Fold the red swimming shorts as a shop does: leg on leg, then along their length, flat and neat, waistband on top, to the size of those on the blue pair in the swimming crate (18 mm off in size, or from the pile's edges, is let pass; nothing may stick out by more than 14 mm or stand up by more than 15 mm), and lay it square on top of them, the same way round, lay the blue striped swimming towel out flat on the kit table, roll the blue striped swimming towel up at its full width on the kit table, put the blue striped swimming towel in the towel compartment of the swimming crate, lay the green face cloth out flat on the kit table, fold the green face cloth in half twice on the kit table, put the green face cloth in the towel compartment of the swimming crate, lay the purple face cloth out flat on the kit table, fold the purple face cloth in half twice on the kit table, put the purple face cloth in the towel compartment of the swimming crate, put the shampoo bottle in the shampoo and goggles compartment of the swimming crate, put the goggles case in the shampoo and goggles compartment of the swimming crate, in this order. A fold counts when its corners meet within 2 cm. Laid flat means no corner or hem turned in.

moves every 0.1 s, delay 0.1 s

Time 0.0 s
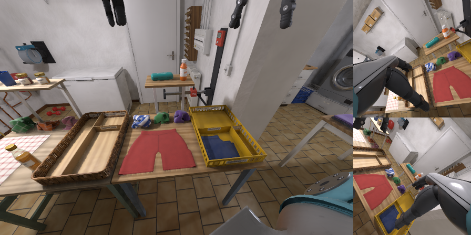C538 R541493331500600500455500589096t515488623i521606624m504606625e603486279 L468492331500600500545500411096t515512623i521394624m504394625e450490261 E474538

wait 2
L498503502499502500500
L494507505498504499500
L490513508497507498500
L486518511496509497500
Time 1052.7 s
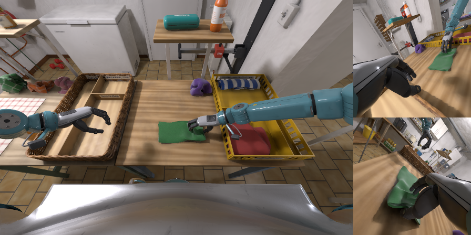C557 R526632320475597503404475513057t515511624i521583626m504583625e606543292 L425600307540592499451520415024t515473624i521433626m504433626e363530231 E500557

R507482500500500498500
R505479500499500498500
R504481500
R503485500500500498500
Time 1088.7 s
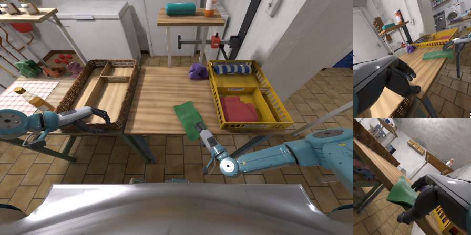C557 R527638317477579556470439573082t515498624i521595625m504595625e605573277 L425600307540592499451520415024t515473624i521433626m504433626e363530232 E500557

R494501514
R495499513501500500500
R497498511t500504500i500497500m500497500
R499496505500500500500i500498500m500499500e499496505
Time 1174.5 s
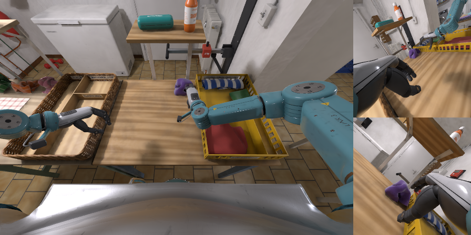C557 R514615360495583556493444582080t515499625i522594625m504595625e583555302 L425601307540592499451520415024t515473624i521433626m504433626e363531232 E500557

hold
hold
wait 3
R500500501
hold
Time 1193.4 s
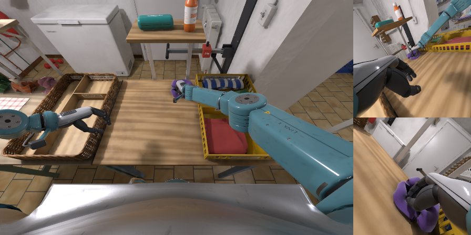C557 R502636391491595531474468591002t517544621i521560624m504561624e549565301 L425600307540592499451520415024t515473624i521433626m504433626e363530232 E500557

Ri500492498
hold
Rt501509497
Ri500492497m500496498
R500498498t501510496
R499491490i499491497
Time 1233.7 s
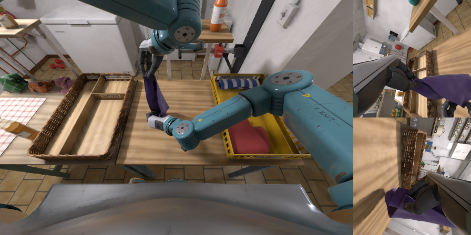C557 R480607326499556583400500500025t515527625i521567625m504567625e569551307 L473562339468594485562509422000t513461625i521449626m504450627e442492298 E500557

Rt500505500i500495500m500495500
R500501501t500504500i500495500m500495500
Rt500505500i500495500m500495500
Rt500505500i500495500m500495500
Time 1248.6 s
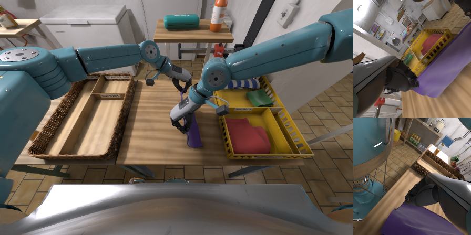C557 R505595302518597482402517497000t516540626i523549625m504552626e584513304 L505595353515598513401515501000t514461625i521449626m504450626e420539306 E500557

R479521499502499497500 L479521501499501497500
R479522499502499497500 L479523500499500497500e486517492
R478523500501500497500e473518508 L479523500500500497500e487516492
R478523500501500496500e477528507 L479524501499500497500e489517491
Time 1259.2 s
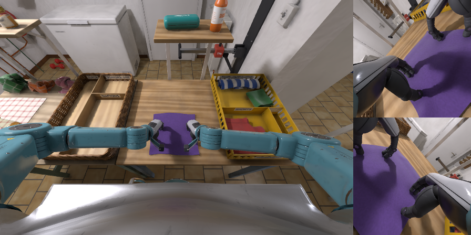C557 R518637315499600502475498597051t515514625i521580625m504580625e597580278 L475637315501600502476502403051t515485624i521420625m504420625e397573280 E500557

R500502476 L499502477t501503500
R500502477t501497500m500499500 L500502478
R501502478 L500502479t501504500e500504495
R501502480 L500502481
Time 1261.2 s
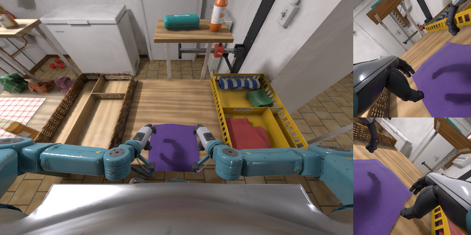C557 R523623303489597520487478597055t515512624i521582625m504582625e606580269 L470623304511597521488523403055t515489625i521418625m504418625e388574270 E500557

R500500501 L500500501
hold
L500500500
hold
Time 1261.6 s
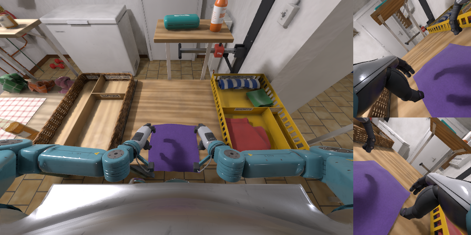C557 R523623304488597522488476596055t515512624i521582625m504582626e606580268 L469623304512597523489524404055t515489625i521418625m504418625e388574269 E500557

B499500500
B491500500
B477501500
B462503501
B451504501
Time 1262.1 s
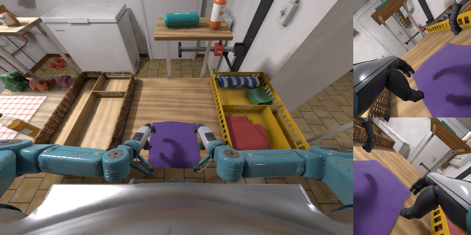C557 R523623304488597522488477597055t515512624i521582625m504582626e606580269 L469623303512597522489523403055t515489625i521418625m504418625e388574270 E500557

B446504501
B448503501
B457503501
B470502501
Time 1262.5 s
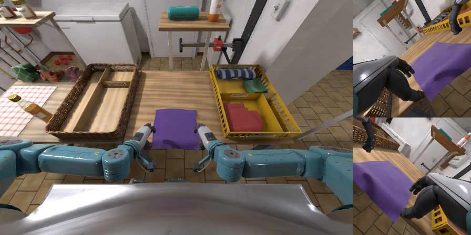C557 R523623304488597522488476596055t515512624i521582625m504582626e606580271 L469623304512597523489524404055t515489625i521418625m504418625e388574272 E500557

B486501500
hold
hold
hold
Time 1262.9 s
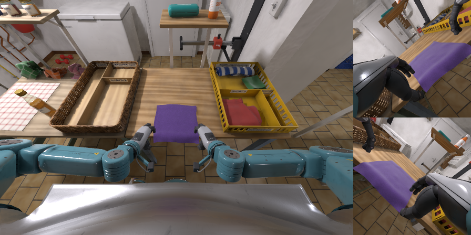C557 R523623304488597522488476596055t515512624i521582625m504582626e606580268 L469623304512597523489524404055t515489625i521418625m504418625e388574269 E500557

hold
hold
hold
R500509500504501499500t500499500i500502500m500501500 L503509500504499501500t500502500i500498500m500498500
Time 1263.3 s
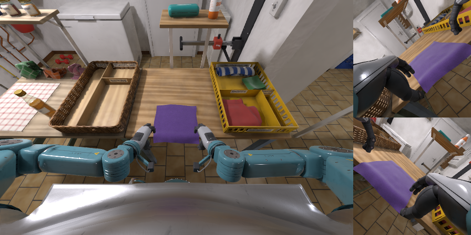C557 R523623304488597522488476596055t515512624i521582625m504582626e606580268 L469623304512597523489524403055t515489625i521418625m504418625e388574269 E500557

R499517500507501499500t500497500i500503500m500502500 L506517500507499501500t500503500i500497500m500497500
R499520500509501499500t500496500i500504500m500504500 L507520501509499501500t500504500i500496500m500496500
R499519501509501499500t500498500i500502500m500502500 L507519502509499501500t500502500i500498500m500498500
R499517502509501499500t500496500i500504500m500504500 L507518502509499501500t500504500i500497500m500496500
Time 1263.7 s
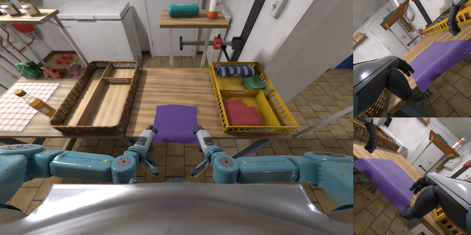C557 R523629305490594532489467594061t515509624i521585625m504585626e605583265 L472629305510594532490533406062t515492625i522415625m504415625e391579267 E500557

R500516503509502499500t500498500i500502500m500502500 L505516503509499501500t500503500m500498500
R500514504509502499500t500495500i500504500m500505500 L504514505509499501500t500504500i500496500m500496500e511510500
R500512505509502498500t500498500i500502500m500502500e492507499 L504512506508499501500
R499511506508501498500t500495500i500504500m500504500 L503510507508498501500t500504500i500496500m500496500
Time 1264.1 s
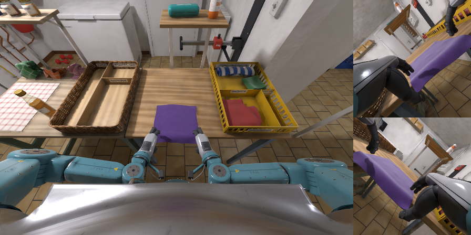C557 R523635307492589544491455589068t515505624i521589625m504589626e602587262 L474635307508589545491545411069t515495625i522411625m504411625e396584266 E500557

R499509508508501499500i500503500 L501509508508499501500
R500507513506501500500 L501507513507500501500
R500506519504500500500 L500506519
R500504521503500500500 L500504521502499500500
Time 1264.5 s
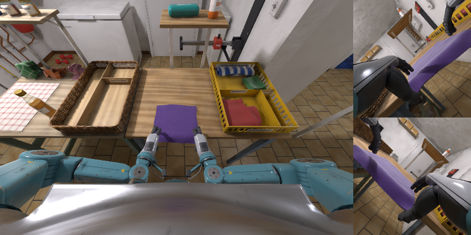C557 R523639311494584553491446584075t515502624i521592625m504592626e599590262 L474639312506584554491554416075t515498625i522408625m504408625e400587266 E500557

R501503518502500500500t500503500i500496500m501497500 L500503518502500499500t500498500i499504500m500503500
R501499509t500502500i500497500m501499499 L500499509502500500500t500499500i499503500m500501500
R500495501501500500500t500507500i500495500m500498499 L499495501t500495500i500505500m500502500
R500491496t500504500i500495500m500496500 L499491496501500500500t500497500i500505500m500504500
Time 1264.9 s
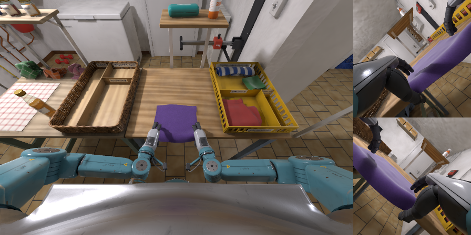C557 R523639317494583555491444583071t515503624i521589625m504590625e598589264 L474639317506583556492556418072t515497625i521411625m504410625e401587268 E500557

R500489494501500500500t500506500i500494500m500492500e503497501 L499489495t500494500i500506500m500508500e496496501
R501488495i500494500m500495500 L500488495t500491500i500506500m500505500e497496502
R501489496501500500500t500506500i500492500m500494500 L500489496501500500500t500489500i500508500m500506500e497497501
R501491496t500510500i500495500m500491500 L499491496t500490500i500505500m500510500
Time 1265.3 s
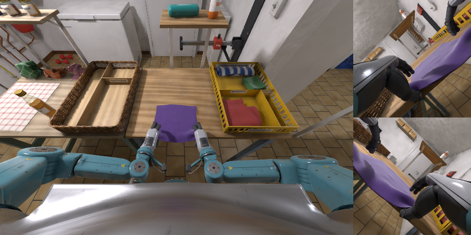C557 R523635315494582556491443582058t515510624i521581625m504584625e599588264 L474635316506582556492557418057t515489625i521418625m504416625e400586268 E500557

R501493497501500500500t500511500i500493500m500488500 L499493497501500500500t500490500i500506500m500512500
R500495498t500511500i500490500m500488500 L499495498502500499500t500490500i500510500m500512500
R500496499501500501500t500508500i500495500m500495500 L500496498t500498499i500504500m500499500
Rt500503500i500495500m500497500 Lt500501500m500501500
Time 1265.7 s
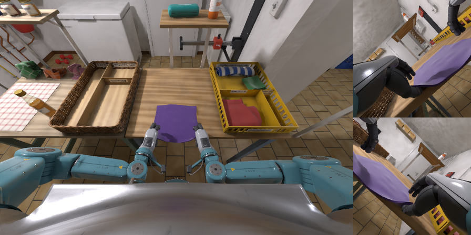C557 R524632314494581558491442581032t516523625i521570625m504570625e600588264 L474632314507581558492559419033t515477625i521429625m504429625e398585267 E500557

R500499500501500500500t500499500i500499500 Lt500498500i500503500m500503500
R500500500t500503499i500496500m500498500 Lt500496500i500503500m500503500
Rt500502500i500499500m500499500 Lt500498500i500501500
Rt500504499i500498500 Lt500498500i500501500m500501500
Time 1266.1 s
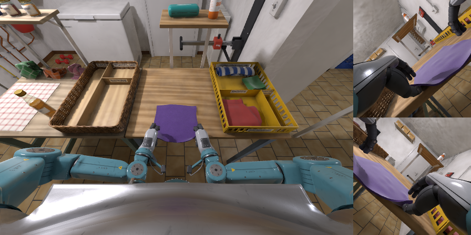C557 R524631314494581558491441581029t516525624i521568625m504568625e600588263 L474631314507581558492559419030t515476624i521431625m504430625e398585267 E500557

Rt499500500i500501500 Lt500494499i500503500m500503500
Lt500499500i501500500m500501500
Ri500501500 Li500501500
L499500500
L499500501
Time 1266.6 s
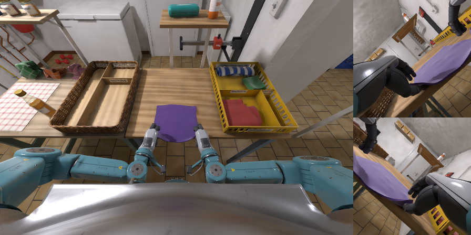C557 R524631314494581558491441581028t515525624i521568625m504568625e600588263 L474631314507581558492559419027t515474624i521432625m504432625e398585267 E500557

hold
hold
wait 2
R500502500495500499500t500501500 L500501500499500501500t500499500m500501500
R500503501490500499500t501505500i500497500m500499500 L500502499498500501500t500495499i500502500m500502500
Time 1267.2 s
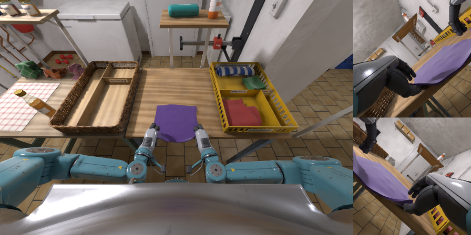C557 R524631314494581558491441581028t515525624i521568625m504568625e600588264 L473631315507581558492559419027t515474624i521432625m504431625e398585267 E500557

R500503501487500499500t500502500i500498500m500498500 L500502499497500500500t500498500i500501500
R500503501487500499500t500504500i500495500m500496500 L500502499496500500500t500496500i500504500m500505500
R500503501487500499500t500504500i500495500m500496500 L500501500497500500500t500497500i500504500m500505500
R500502501488500499500i500495500m500495500e500494510 L500501499497500500500t500496500i500504500m500505500
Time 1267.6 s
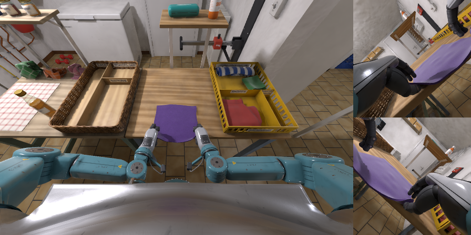C557 R524633314495590544491456589022t515529624i521566625m504566625e600586265 L473632314506583555491555417022t515471624i521434625m504434625e398585267 E500557

R500502499491500499500t500503500i500495500m500495500 L500501498497500501500t500496500i500504500m500505500
R500502497495500499500t500503500i500495500m500495500 L499502498497500501500i500504500m500505500
R500501497496500499500t500503500i500495500m500495500 L500502498498500500500t500496500i500505500m500505500
R500501498497500500500t500504500i500495500m500495500 L500501498498500500500t500496500i500505500m500505500
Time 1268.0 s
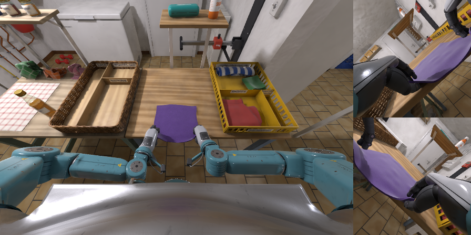C557 R524634313497595532490468594012t516533624i521559625m504560625e600585268 L473633313505586551491552415011t515466624i521439625m504441626e398584268 E500557

R500500499498500500500t500504500i500495500m500495500 L500501499t500496500i500505500m500506500
Rt499504500i500494500m500495500 Lt500496500i500505500m500506500
Rt499504500i500494499m500495500 Lt500496500i500505500m500506500
Rt500505500i500493499m500495500 Lt500494499i500506499m500506499
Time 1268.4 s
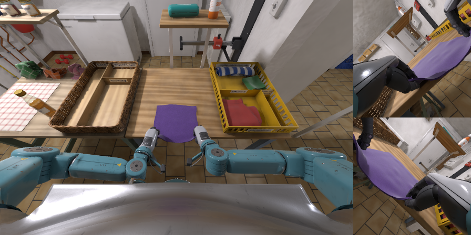C557 R524634312497596529490471595002t515537624i521554626m504554625e601585268 L473633313505587550491550414003t515463625i521444626m504447626e398584268 E500557

Rt500506500m500495500 Lt500498500i500507499m500506499
Rt500505499i499497499m500498499 Lt500497499
Rt501510497i499493498m500496498 Lt500490498i499506498m501504498
Rt501515495i498489496m500494497 Lt500484496i499508497m501505497
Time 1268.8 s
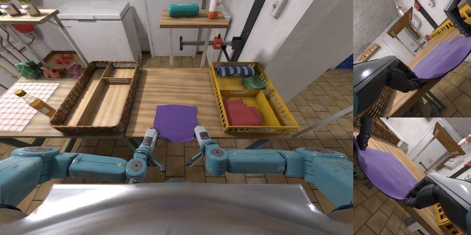C557 R524634312497596529490471595000t515537626i522552626m504551627e601585268 L473633313505587550491550414002t516466626i522447626m503451627e398584268 E500557

Rt502517495i499488496 Lt501481494i499510496m501506496
Lt501482494i499512496m501507496
Rt502517494m501494497
Rt501518494i498489496 L500499500499500500500
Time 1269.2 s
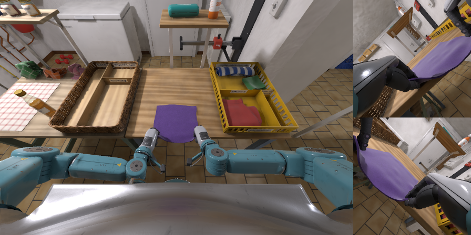C557 R524634312497596529490471595000t515537626i522550626m504550626e601585268 L473633313505587550491550414001t516464626i522446627m504450627e398584268 E500557

R501495502m501494497 L500495503497500500500
R501490505 L500490507495500501500
R501483510499500500500 L500484510493500501500
R501477513 L499479513493500501500e496486515
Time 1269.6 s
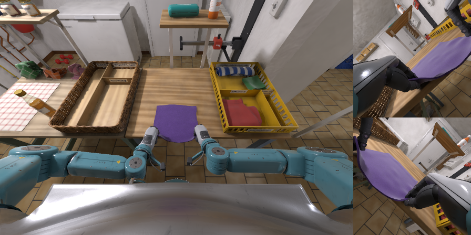C557 R524632313497596529490471595000t515537626i522550626m504550626e601584269 L473632314505588546491547412001t516465626i522447626m505450627e397583269 E500557

R501474513 L499477514493500501500e497484516
R501475513 L499477514493500501500e498485515
R501480510499500500500 L500481512493500501500
R501486507 L500487508493500501500
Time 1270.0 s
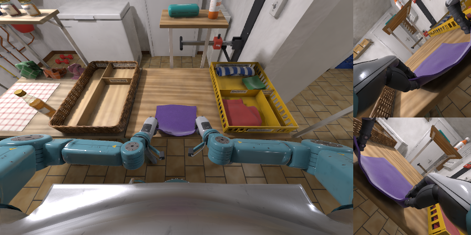C557 R524622319497596528490472595000t515537626i522550626m504550626e602580273 L473623319504593537490537408001t516465626i522448626m505450627e396577275 E500557

R500492504 L500493504m500507497
L500497501
hold
Lt501481494
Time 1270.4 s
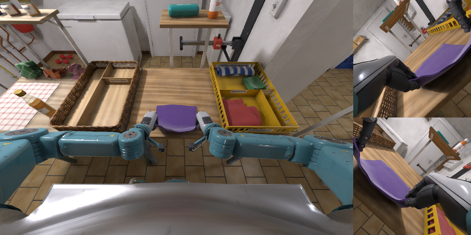C557 R524618320497596527490473596000t515537626i522550626m504550626e602578275 L473619321503595531490531406001t516465626i522448626m505451627e395574278 E500557

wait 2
R500493507497501499500e499492510 L499493507496499500500
R500486515493501499500e497487517 L498486514492499500500
R500483520491501499500 L498484518490499501500
R500485518491500499500 L498487517490499501500
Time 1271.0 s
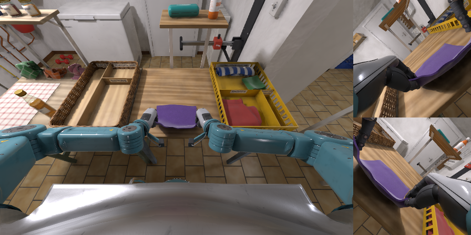C557 R524616323498597523490477597000t515537626i522550626m504550626e601576279 L472616324503597526491526404001t516465626i522448626m505451627e395572280 E500557

R500488518491500499500 L498489517491500501500
R500493519491501499500 L498492518491500501500
R499497521491501500500 L498497520490499501500
R499500522491501500500 L498501521489499501500
